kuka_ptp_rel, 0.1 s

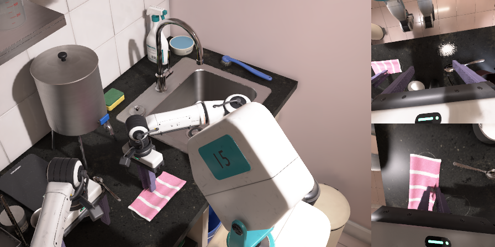R joints 98 34 -98 82 -79 91 -40, 512 -189 839, -8 0 -100, 100 -5 -8, 18. L joints 123 31 -96 91 -62 101 -119, 440 139 1027, 0 0 -100, 0 100 0, 128. Torso joints 246. Camera -92 471 1971, 41 -60 -69, -83 -55 -1

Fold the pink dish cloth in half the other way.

R: PTP_REL {A1 0.38, A2 0.98, A3 0.15, A4 1.36, A5 -1.04, A6 -1.09, A7 0.85}
R: GRIP(23.1)
L: PTP_REL {A1 0.00, A2 -0.05, A3 0.00, A4 -0.02, A5 0.00, A6 0.00, A7 0.02}
